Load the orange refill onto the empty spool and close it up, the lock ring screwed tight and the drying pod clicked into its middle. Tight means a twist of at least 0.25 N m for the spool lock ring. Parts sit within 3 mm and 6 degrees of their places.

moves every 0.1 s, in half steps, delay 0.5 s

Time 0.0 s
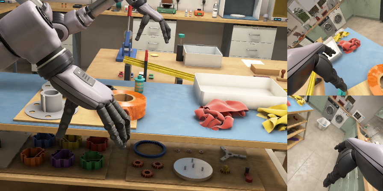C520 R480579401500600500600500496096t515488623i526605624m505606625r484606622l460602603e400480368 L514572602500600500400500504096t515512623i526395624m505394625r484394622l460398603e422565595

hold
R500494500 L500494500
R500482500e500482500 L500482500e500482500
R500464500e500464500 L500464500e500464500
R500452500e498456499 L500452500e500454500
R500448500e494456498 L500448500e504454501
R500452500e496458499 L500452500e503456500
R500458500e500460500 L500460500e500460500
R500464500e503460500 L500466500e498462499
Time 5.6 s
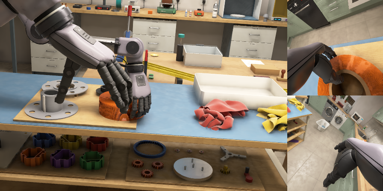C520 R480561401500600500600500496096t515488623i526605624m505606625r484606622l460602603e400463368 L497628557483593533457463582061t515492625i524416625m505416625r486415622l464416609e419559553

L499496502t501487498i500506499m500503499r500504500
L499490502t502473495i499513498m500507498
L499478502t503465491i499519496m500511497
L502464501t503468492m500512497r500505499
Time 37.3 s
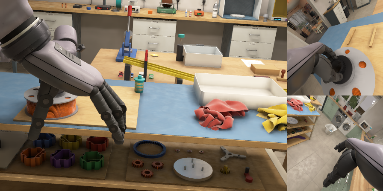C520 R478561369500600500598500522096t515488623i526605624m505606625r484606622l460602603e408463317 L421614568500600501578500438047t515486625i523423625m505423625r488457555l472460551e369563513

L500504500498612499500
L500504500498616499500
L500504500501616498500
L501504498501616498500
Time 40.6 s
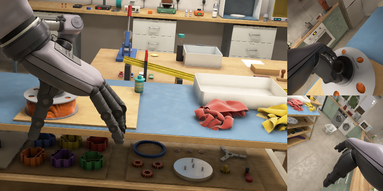C520 R478561369500600500598500522096t515488623i526605624m505606625r484606622l460602603e408463317 L421613567500600500534500594052t515489625i523422625m505422626r488457555l472460551e375547540

L500500500500390497500r500501505l500501504
L500500500501390496500t500499500r500501504l500500503
L498500499501390496500r500501503
L500500497501392496500
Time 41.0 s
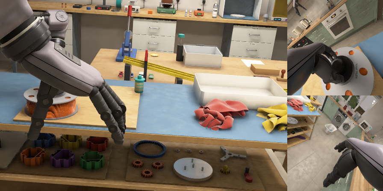C520 R478561369500600500598500522096t515488623i526605624m505606625r484606622l460602603e408463317 L422613568498600501477498597061t515493624i524416625m505417626r488458557l473461553e357551546

L503500497501390496500
L503500497503388497500
L503500500503390497500
L503498500504390498500
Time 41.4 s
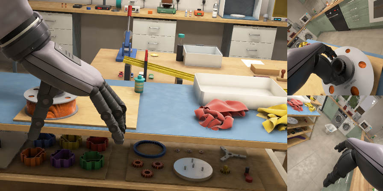C520 R478561369500600500598500522096t515488623i526605624m505606625r484606622l460602603e408463317 L421614568498600501413497549069t515496624i524412625m505412626r489459564l473462558e330552549

L500500500503388500500
L501500498502390501500
L502500501503390503500
L503500500503390503500
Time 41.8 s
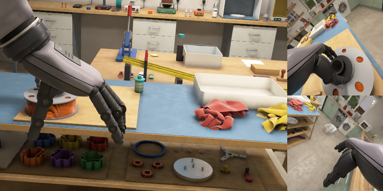C520 R478561369500600500598500522096t515488623i526605624m505606625r484606622l460602603e408463317 L421614568499600499404498471068t515495624i524412625m505412626r489460566l473462559e322560535

L501500498503388503500
L503500500503390503500
L503500500502392501500
L503500500502392501500
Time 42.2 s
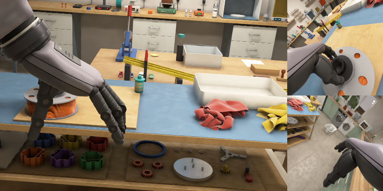C520 R478562369500600500598500522096t515488623i526605624m505606625r484606622l460602603e408463317 L421614568500600498455499411068t515495624i524412625m505412626r489460566l473462559e333569517

L500502500500400503500
L500502500500426503500
L500500500500452503500
L500500500500474503500
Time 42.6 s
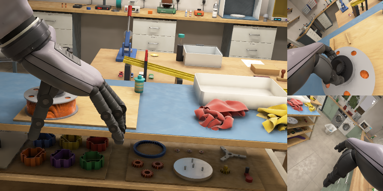C520 R478561369500600500598500522096t515488623i526605624m505606625r484606622l460602603e408463317 L421614568501600500533499406068t515495624i524412625m505412626r489460566l473462559e355568510

hold
hold
hold
hold
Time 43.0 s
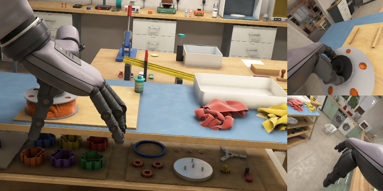C520 R478561369500600500598500522096t515488623i526605624m505606625r484606622l460602603e408463317 L422614568501600501586500449068t515495624i524412625m505412626r489460566l473462559e372561515

Lt500496500i500503500m500504500
Lt500495500i500505500m500505500
Lt500495500m500505500
Lt500495500i500505500m500505500
Lt500495500i500505500m500505500
Li500505500m500505500
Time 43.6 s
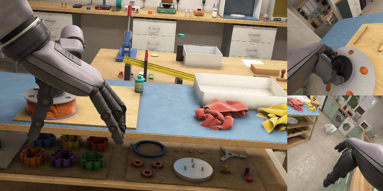C520 R478561369500600500598500522096t515488623i526605624m505606625r484606622l460602603e408463317 L422614568500600501591501459068t515495624i524412625m505412626r489460566l473462559e375559516

Lt500496500i500505500m500506500
Lt500499500i500501500m500501500
Lt500486498i500506499m500506498r500500499l500500499
Lt502473495i499512498m500512496r500500497l500500497
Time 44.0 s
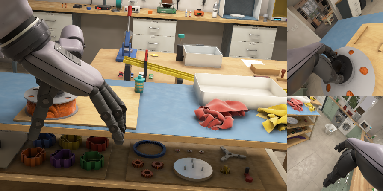C520 R478561369500600500598500522096t515488623i526605624m505606625r484606622l460602603e408463317 L422614568499600501591501459057t515490624i524417625m505417626r489460566l473462559e375559516

Lt503464491i499518497m500517495
Lm500517495r500500497
L500500500500508500500t503464490i498520497m500519495r500500497l500500498
L500500500500522500500i498520496m500519494l500500498
L500500500500546500500r500500497l500500498
L500500500498574499500r500499497l500499498
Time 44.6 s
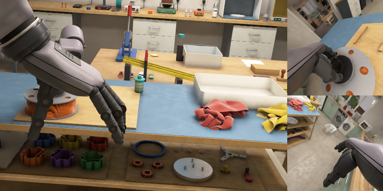C520 R478561369500600500598500522096t515488623i526605624m505606625r484606622l460602603e408463317 L422614568499600501591501459049t515485624i523421625m505422625r489460564l473462558e375559516

L500500500498592499500
L500500500500602500500r500499498l500499498
L500502500500606500500
L500502500500608500500
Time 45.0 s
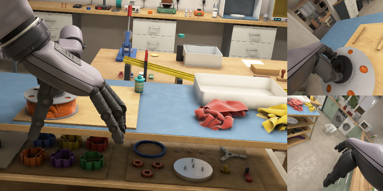C520 R478561369500600500598500522096t515488623i526605624m505606625r484606622l460602603e408463317 L422614568500600501588501452047t515484624i523422625m505422625r489460561l473462555e374560515

L500502500500606500500r500499499l500499499
L500502500498608499500
L500502500498606499500
L500502500498604499500
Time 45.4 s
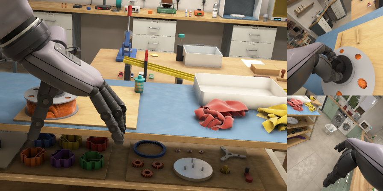C520 R478561369500600500598500522096t515488623i526605624m505606625r484606622l460602603e408463317 L422614568500600500543500410047t515484625i523422625m505422625r488459558l473461553e358567510

L500502500498608499500
L500502500498606499500
L500502500498604499500
L499502502496606499500
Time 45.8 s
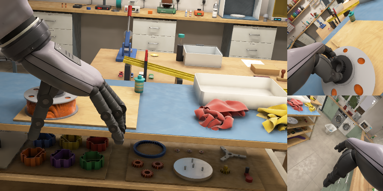C520 R478561369500600500598500522096t515488623i526605624m505606625r484606622l460602603e408463317 L422615568499600500465499406047t515485625i523422625m505423625r488458556l472460551e337570514

L499502502497606500500
L499502502497606500500
L499502502497606500500
L500502500496606502500
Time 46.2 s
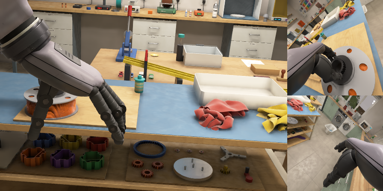C520 R478561369500600500598500522096t515488623i526605624m505606625r484606622l460602603e408463317 L422615568499600501409499458047t514485625i523422625m505423625r488458556l472460551e323563530

L500502500497608503500
L500502500499606502500
L500502500499602502500
L500502500499602502500
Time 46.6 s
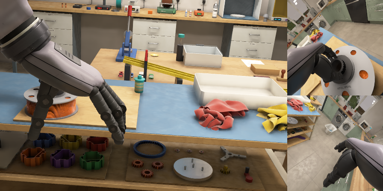C520 R478561369500600500598500522096t515488623i526605624m505606625r484606622l460602603e408463317 L422615568499600501406499535047t515485625i523422625m505423625r488458556l472460551e327553547

L500502500497586503500t504464489m500517495r500499500
L501500498499562504500
L500500497500536503500
hold
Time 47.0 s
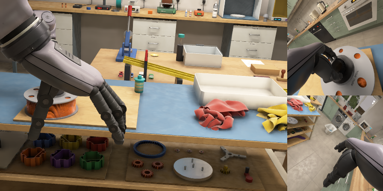C520 R478561369500600500598500522096t515488623i526605624m505606625r484606622l460602603e409463317 L422615568500600501458499591047t515485625i523422625m505423625r488458556l472460551e349552547

hold
hold
L500500500t501481497i499510499m500509499
L500498500t500499500i500500501m500501500
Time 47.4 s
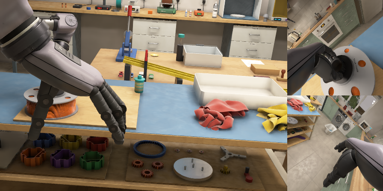C520 R478561369500600500598500522096t515488623i526605624m505606625r484606622l460602603e409463317 L422615568500600500518500598047t516484624i523422625m505423625r488457556l472460551e371548542

L500496500500502500500t500501500i500499500m500499500
L498496499500498500500
L500496500500486500500t500499500i500499500m500499500
L499498502500468500500t500499500i500499500m500499500
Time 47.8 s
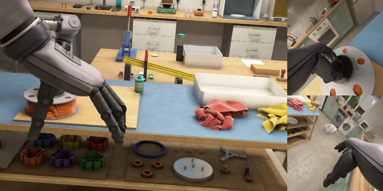C520 R478561369500600500598500522096t515488623i526605624m505606625r484606622l460602603e408463317 L422615568500600500524500597047t516485624i523422625m505423625r488457556l472460551e373547541

L499500502502440501500t500504500i500495500m500495500
L497502503500416500500t500508500i501492500m500492500r500502504l500501504
L497502500498402499500t500509500i501491500m500491500r500503506l501502505
L497500500500394497500t500505500i500495500r500503507l501502506
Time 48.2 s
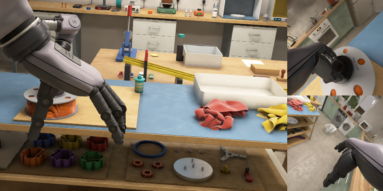C520 R478561369500600500598500522096t515488623i526605624m505606625r484606622l460602603e408463317 L422615568500600500524500597052t516488625i523420625m505421625r488457556l472460551e373547541

L498500499500394497500t499501500i500499500m500498500r500501506l500501504
L498500499500392497500i500501500l500500503
L501500498500394497500
L501500498500394497500t500499500r500500501
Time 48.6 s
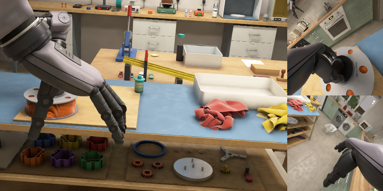C520 R478561369500600500598500522096t515488623i526605624m505606625r484606622l460602603e408463317 L422614568499600501484499599060t516491625i524416626m505417625r488458557l472460552e359550545

L501500498501396496500
L501500498503396497500
L501500498501394498500
L501500498503394500500
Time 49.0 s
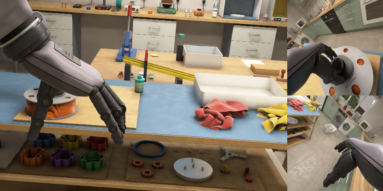C520 R478561369500600500598500522096t515488623i526605624m505606625r484606622l460602603e408463317 L421614568498600500419498558069t515496625i524411626m505411625r489460565l473462558e333552549

L501500498503392500500
L501500498504392501500
L502500501504392501500
L502500501504394501500
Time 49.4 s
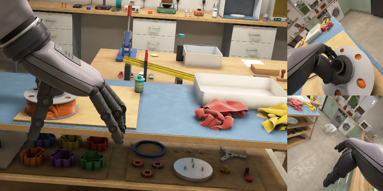C520 R478562369500600500598500522096t515488623i526605624m505606625r484606622l460602603e408463317 L421614568499600499401499484069t515495625i524411626m505411625r489460566l473462559e322558538

L500500500503392503500
L501498498502394501500
L501498498502392501500
L501500498500392503500
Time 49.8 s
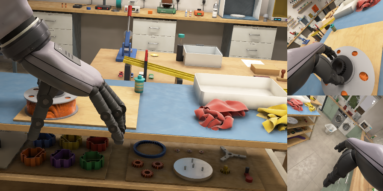C520 R478561369500600500598500522096t515488623i526605624m505606625r484606622l460602603e408463317 L421614568500600499442499418069t515495625i524411626m505411625r489460566l473462559e330568519

L503502500500396503500
L502502501502404504500
L499502502502430504500
L498502499500452503500
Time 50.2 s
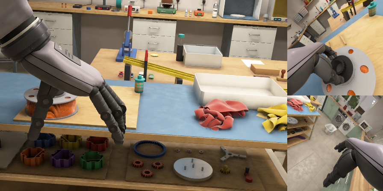C520 R478561369500600500598500522096t515488623i526605624m505606625r484606622l460602603e408463317 L421614568501600499516499401068t515495625i524411626m505411625r489460566l473462559e349569510

L498500499499476502500
hold
L500500500
L500502500500500500500
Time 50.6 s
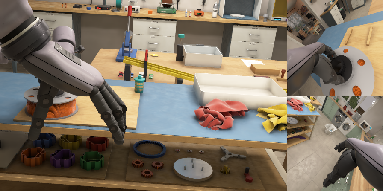C520 R478561369500600500598500522096t515488623i526605624m505606625r484606622l460602603e408463317 L422615568501600500579500439068t515495625i524411626m505411625r489460566l473462559e370563513

hold
Li500501500m500502500
Lt500496500i500504500m500505500
Lm500505500
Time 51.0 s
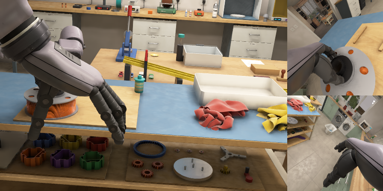C520 R478561369500600500598500522096t515488623i526605624m505606625r484606622l460602603e408463317 L421615568499600500591501458068t515495625i524411626m505411625r489460566l473462559e375559516

Li500504500m500505500
Lt500497500i500504500m500505500
Lt500497500i500504500m500505500
Lt500496500i500505500m500505500
Lt500496500i500505500m500505500
Lt500496500i500505500m500505500
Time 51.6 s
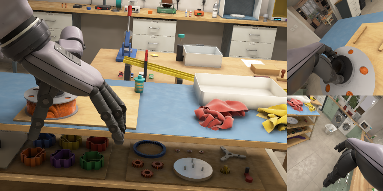C520 R478561369500600500598500522096t515488623i526605624m505606625r484606622l460602603e408463317 L421615568500600501591501458061t515492625i524415626m505416625r489460566l473462559e375559516

Lt500501500i500505500m500500499
Lt500494499i500503499m500503499
Lt501479497i499509498m500510497r500499498l500500498
Lt502466493i499515497m500516496r500500497
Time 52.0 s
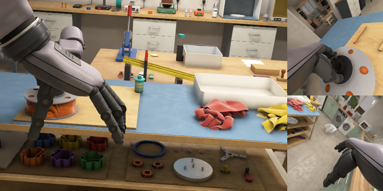C520 R478561369500600500598500522096t515488623i526605624m505606625r484606622l460602603e408463317 L421615568500600501591501458053t515489625i523420626m505422625r489460566l473462559e375559516

Lt503464491i499517497m500517495r500500497l500500497
L500498500500502500500t503463490i498519496m500519494r500500497
L500500500500516500500r500500497l500500498
L500500500500534500500r500500497l500500498
L500500500500562500500r500500497l500500498
L500500500500588500500
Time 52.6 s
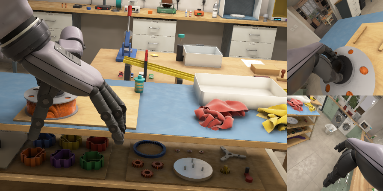C520 R478561369500600500598500522096t515488623i526605624m505606625r484606622l460602603e408463317 L421615568500600501591501458048t515486624i523423625m505423625r489460564l473462558e375559516

L500500500500604500500r500499497l500499498
L500500500500608500500
L499500502500608500500
L499502502498610499500r500499499l500499498
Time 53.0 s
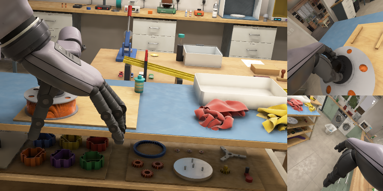C520 R478561369500600500598500522096t515488623i526605624m505606625r484606622l460602603e408463317 L421615568500600500585500448047t515486624i523423625m505423625r489460560l473462555e372561515

L502500501498612499500
L502500501498610499500
L499500502500610497500
L499500502498610499500
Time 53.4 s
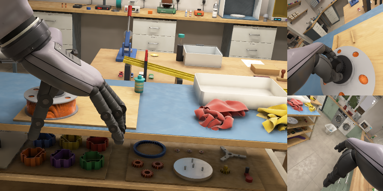C520 R478561369500600500598500522096t515488623i526605624m505606625r484606622l460602603e408463317 L422616568499600500530500405047t515485624i523423625m505423625r488459557l473461553e354568510

L502500501498610499500
L502502501497610500500
L499502502497612500500
L499502502497610500500
